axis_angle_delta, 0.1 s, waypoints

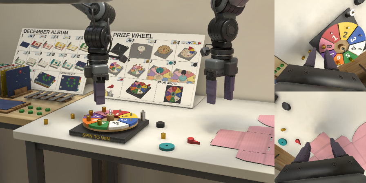R 381 -322 112, 0 0 -100, 86 -52 0, 66. L 320 66 83, 0 0 -100, -78 -63 0, 29. Base. Camera -765 -542 421, 89 39 -24, 40 -92 -1

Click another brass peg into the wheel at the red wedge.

right position: 0.0 0.1 0.0
left position: 0.2 5.2 -0.3; rotation: 0.00 0.00 -1.00 13.5
base: 0.1 0.0 0.0
